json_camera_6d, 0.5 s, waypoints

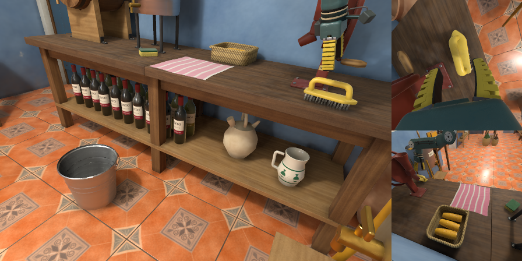R 435 -215 684, 32 77 55, -61 61 -50, 67. Base. Camera 980, 7 -85 -51
{"arm": {"position": [0.435, -0.215, 0.684], "rotation": [0.721, 0.172, -0.672, -0.613, 0.612, -0.500], "gripper": 0.067}, "base": [0.000, 0.000, 0.000]}

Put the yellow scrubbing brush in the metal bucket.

{"arm": {"position": [0.443, -0.194, 0.704], "rotation": [0.724, 0.174, -0.668, -0.612, 0.608, -0.505], "gripper": 0.066}, "base": [0.000, 0.000, 0.000]}
